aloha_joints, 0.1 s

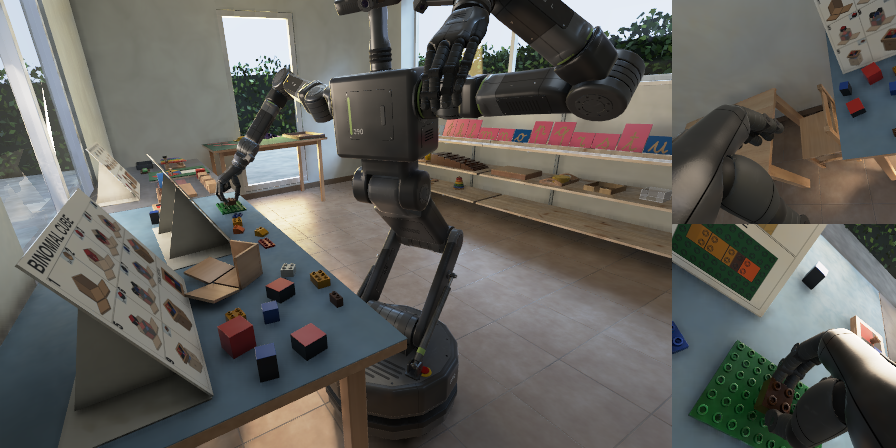R joints 60 121 -109 107 41 -4 58, 176 -633 781, 0 -1 -100, 91 -42 0, 25, tips 14 26 124, 23 66 125, 7 67 125, -10 43 56, -22 42 51. L joints 87 76 -38 123 86 -102 42, 375 340 1129, 0 0 -100, -100 0 0, 96, tips 15 12 123, 21 -106 124, 4 -106 125, -13 -107 122, -28 -104 102. Torso joints 251. Base. Camera 961 581 1146, -72 -60 -34, -62 78 -6
[1.522, 1.333, -0.666, 2.149, 1.508, -1.782, 0.731, 1.00, 0.015, 0.012, 0.123, 0.021, -0.106, 0.124, 0.004, -0.106, 0.125, -0.013, -0.107, 0.122, -0.028, -0.104, 0.102, 1.047, 2.112, -1.896, 1.861, 0.722, -0.066, 1.020, 0.26, 0.014, 0.026, 0.124, 0.023, 0.066, 0.125, 0.007, 0.067, 0.125, -0.010, 0.043, 0.056, -0.022, 0.042, 0.051, 0.251, 0.000, 0.000, 0.000]

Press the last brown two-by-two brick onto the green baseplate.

[1.522, 1.334, -0.666, 2.149, 1.508, -1.782, 0.731, 1.00, 0.015, 0.012, 0.123, 0.021, -0.106, 0.124, 0.004, -0.106, 0.125, -0.013, -0.107, 0.122, -0.028, -0.104, 0.102, 1.055, 2.109, -1.899, 1.863, 0.720, -0.072, 1.020, 0.11, 0.017, 0.061, 0.110, 0.022, 0.048, 0.119, 0.005, 0.049, 0.117, -0.010, 0.042, 0.056, -0.022, 0.042, 0.051, 0.251, 0.000, 0.000, 0.000]
